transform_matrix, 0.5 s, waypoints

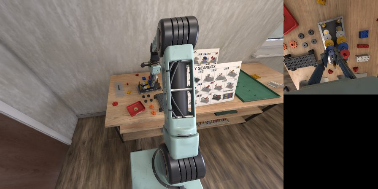R 583 -45 80, 0 1 -100, 99 14 0, 22. Base. Head -8 48. Camera -2 124 604, 66 -9 -74, -14 -99 0
matrix: -0.139 0.990 0.002 0.583 0.990 0.139 0.006 -0.045 0.006 0.003 -1.000 0.080; gripper: 0.022
base: 0.000 0.000 0.000
head: -0.139 0.836

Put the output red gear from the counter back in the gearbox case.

matrix: -0.138 0.990 0.002 0.583 0.990 0.138 0.004 -0.045 0.003 0.002 -1.000 0.088
head: -0.136 0.834
